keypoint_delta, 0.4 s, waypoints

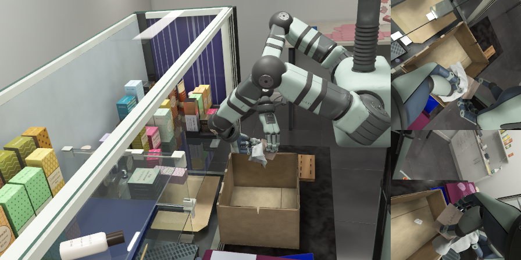R 189 734 1223, -14 99 5, 18 8 -98, 49, tips 14 6 104, 17 68 105, 3 68 105, -11 67 102. L 136 718 1217, 93 32 19, 37 -87 -32, 0, tips 7 -40 102, 18 -38 104, 3 -47 109, -10 -38 103. Base. Camera 1093, -5 46 88, 99 11 0

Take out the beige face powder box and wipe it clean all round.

R500500500503501486497498515t502536492i500481497m501490498r500497500 L504502500500499500500499500t509476487i498515492m502518490r500500500 B500500500
